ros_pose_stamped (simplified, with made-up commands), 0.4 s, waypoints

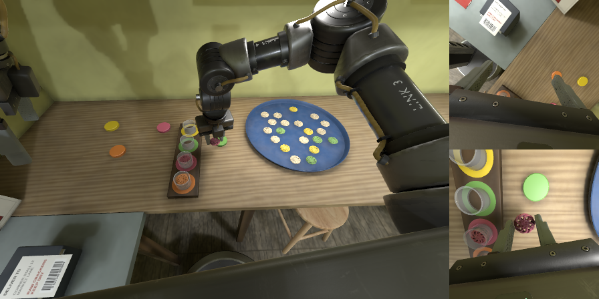R 537 -37 85, 18 3 -98, 17 -99 0, 39. L 383 305 327, -11 28 -95, 93 36 0, 110. Base. Head -9 52. Camera 125 -11 544, 61 -9 -78, -15 -99 0
right_pose: {position: {x: 0.5372, y: -0.0374, z: 0.0853}, orientation: {x: -0.992, y: -0.086, z: -0.089, w: 0.006}}
right_gripper: {position: 0.0387}
left_pose: {position: {x: 0.3834, y: 0.3052, z: 0.3270}, orientation: {x: -0.557, y: -0.816, z: -0.084, w: 0.125}}
left_gripper: {position: 0.1100}
base: {forward: 0.0000, left: 0.0000, turn_left: 0.000}
head: {pan: -0.151, tilt: 0.900}

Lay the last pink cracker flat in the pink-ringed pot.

right_pose: {position: {x: 0.5055, y: 0.0534, z: 0.0853}, orientation: {x: -0.992, y: -0.086, z: -0.086, w: 0.009}}
right_gripper: {position: 0.0366}
left_pose: {position: {x: 0.3839, y: 0.3057, z: 0.3266}, orientation: {x: -0.557, y: -0.817, z: -0.083, w: 0.124}}
